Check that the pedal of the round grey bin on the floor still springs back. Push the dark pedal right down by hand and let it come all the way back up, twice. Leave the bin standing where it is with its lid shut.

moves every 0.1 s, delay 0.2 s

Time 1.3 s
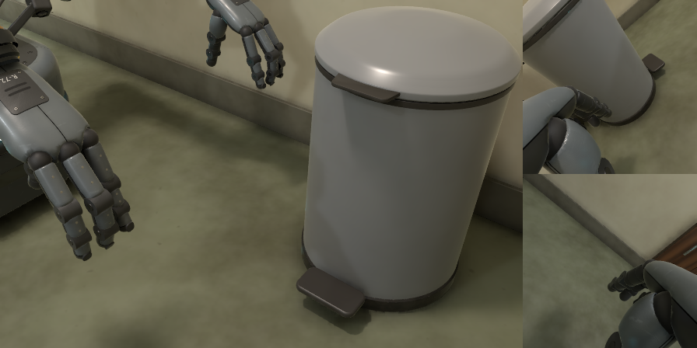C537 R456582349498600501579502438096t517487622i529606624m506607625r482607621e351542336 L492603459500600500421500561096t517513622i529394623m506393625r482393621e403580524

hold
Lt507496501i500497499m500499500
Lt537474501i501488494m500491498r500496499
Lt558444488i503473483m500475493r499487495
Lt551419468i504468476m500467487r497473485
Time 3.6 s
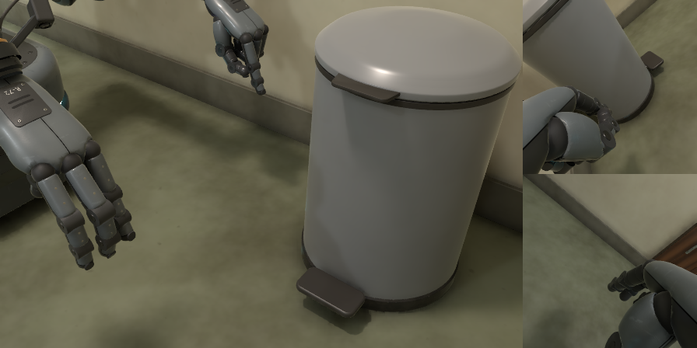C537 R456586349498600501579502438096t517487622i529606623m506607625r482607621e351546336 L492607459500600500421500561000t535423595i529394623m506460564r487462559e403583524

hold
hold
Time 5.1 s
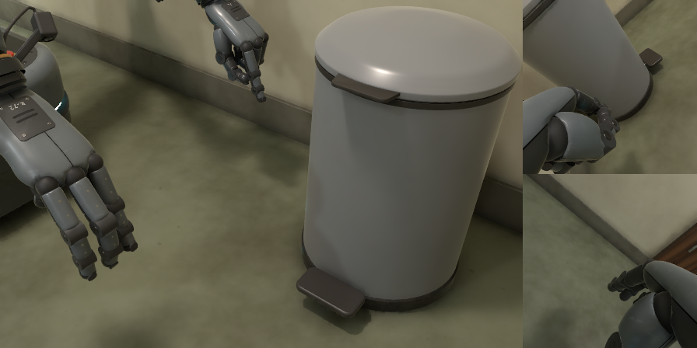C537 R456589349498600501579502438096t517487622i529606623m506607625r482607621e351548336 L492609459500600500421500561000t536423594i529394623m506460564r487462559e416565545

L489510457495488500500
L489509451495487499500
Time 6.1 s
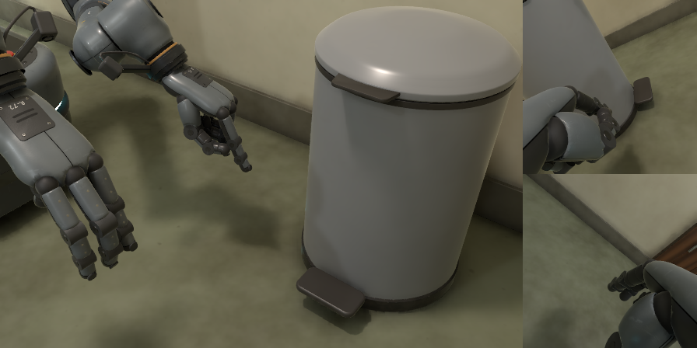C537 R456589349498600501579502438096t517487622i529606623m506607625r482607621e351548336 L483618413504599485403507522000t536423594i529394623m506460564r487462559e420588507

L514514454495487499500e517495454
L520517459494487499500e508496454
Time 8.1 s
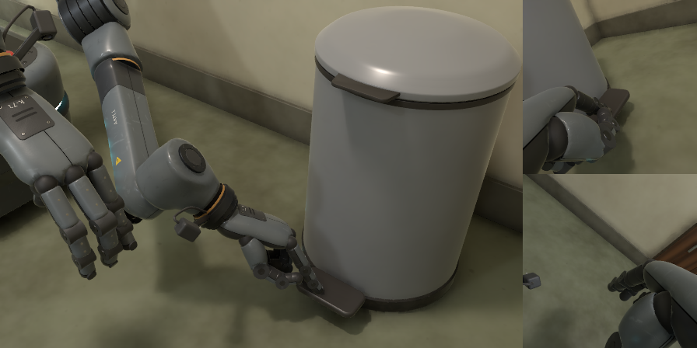C537 R456588349499600501579502438096t517487622i529606623m506607625r482607621e351548336 L507649378514595474403509479000t536423594i529393623m506460564r487462559e434579463

L500521502i500497496
L500520503501500504500
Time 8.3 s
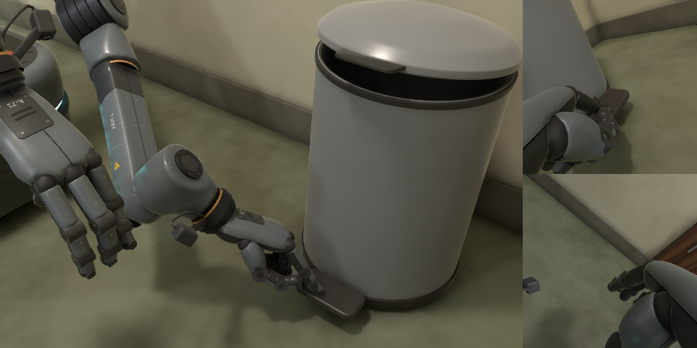C537 R456588349499600501579502438096t517487622i529606623m506607625r482607621e351548336 L507651378516595474403511479000t536423594i529392623m506460564r487462559e434579462

L500519504i500502499
L500518504i500502500
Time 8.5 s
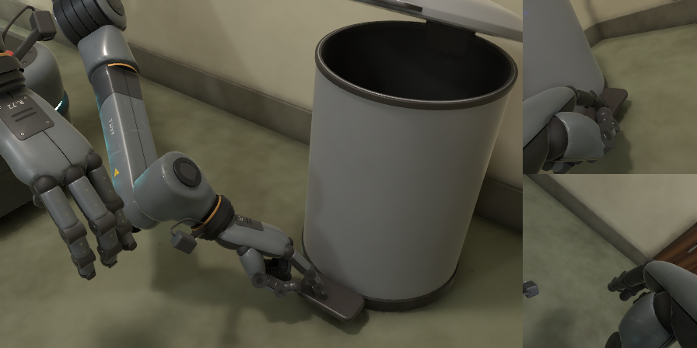C537 R456588349499600501578502438096t517487622i529606623m506607625r482607621e351548336 L507653377517595474403512479000t536423594i530386618m506460564r487462559e433579460

R500501500 L500517505i500505501
L501515505i499506503
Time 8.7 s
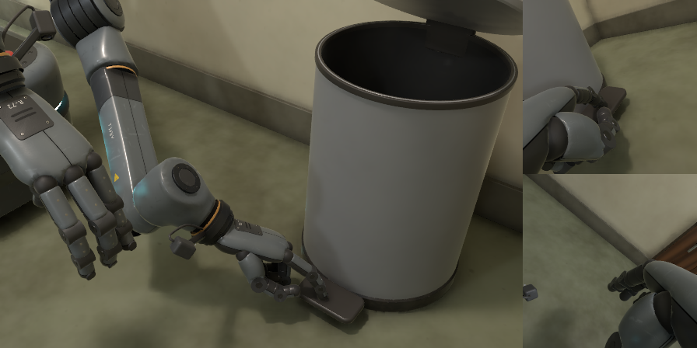C537 R456588349499600501578502438096t517487622i529606623m506607625r482607621e351548336 L507655377518595474403512480000t536423594i530383616m506460564r487462559e433578459

L501513506i499508504
Li499509505
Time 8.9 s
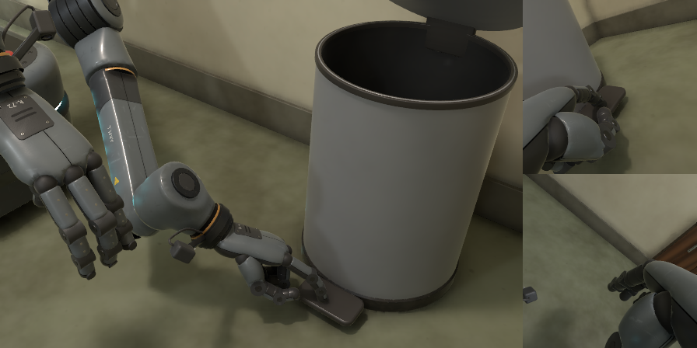C537 R456588349499600501579502438096t517487622i529606623m506607625r482607621e351548336 L507656377518595474403512480000t536423594i530382615m506460564r487462559e432578458

hold
Li499509505
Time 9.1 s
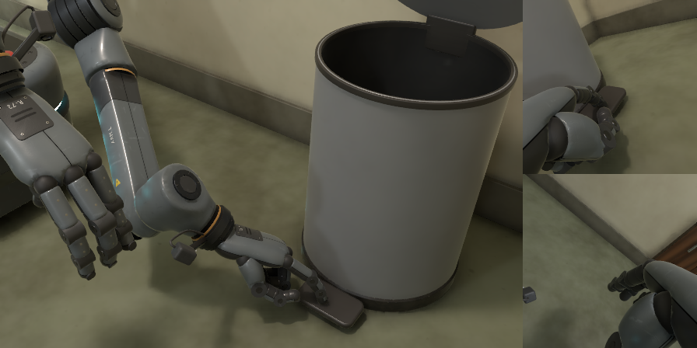C537 R456588349499600501579502438096t517487622i529606623m506607625r482607621e351548336 L507657377517595474403512480000t536423594i530383616m506460564r487462559e432578457

Li499509505
Li499510505
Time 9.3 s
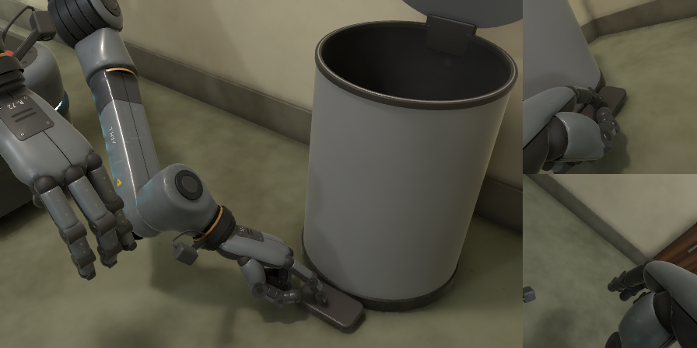C537 R456588349498600501579502438096t517487622i529606623m506607625r482607621e351548336 L507657377516595474403511480000t536423594i530384617m506460564r487462559e432578457

Li499509504
Li499510504
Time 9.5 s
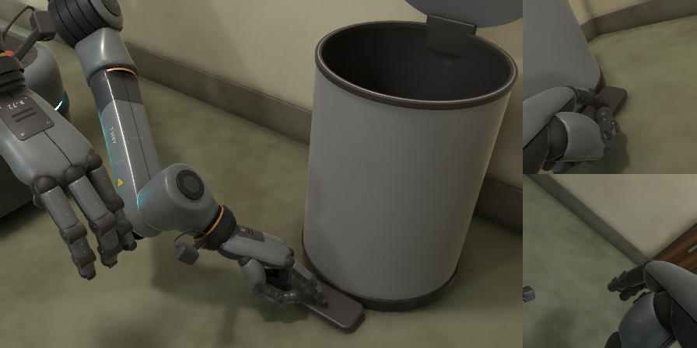C537 R456588349498600501579502438096t517487622i529606623m506607625r482607621e351548336 L507658378516595474403511480000t536423594i530385618m506460564r487462559e433578457

L499506504i499511504
L499501504i499512505
R501501500 L499495504i499512505
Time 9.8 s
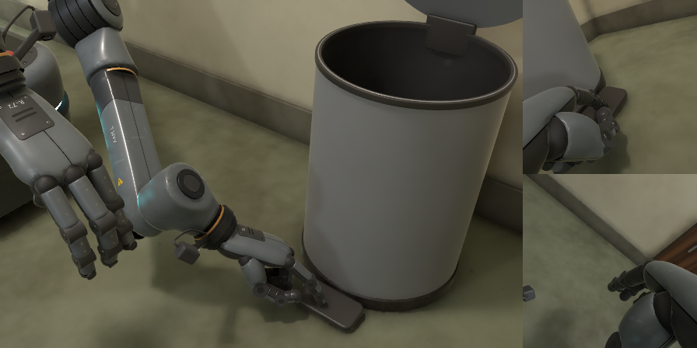C537 R456588349499600501579502438096t517487622i529606624m506607625r482607621e351548336 L507657378516595474403511480000t536423594i530386619m506460564r487462559e433577457

L500488503i499512504
L500481502
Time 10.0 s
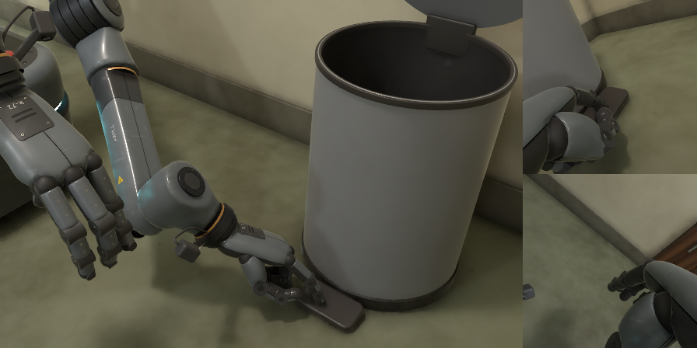C537 R456589349498600501579502438096t517487622i529606623m506607625r482607621e351548336 L507657378515595474403510480000t536423594i530389620m506460564r487462559e433578458

L500478501i499507502e506502513
L500480500i500504501e506500510
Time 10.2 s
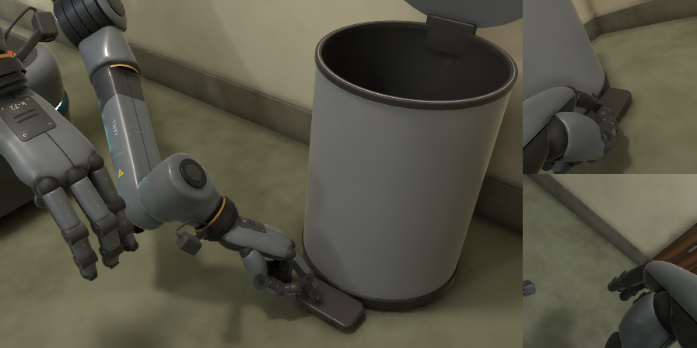C537 R456589349498600501579502438096t517487622i529606623m506607625r482607621e351548336 L507655379514596474403509480000t536423594i529396623m506460564r487462559e433579460

L499484499i500501500
L499489500i501492498
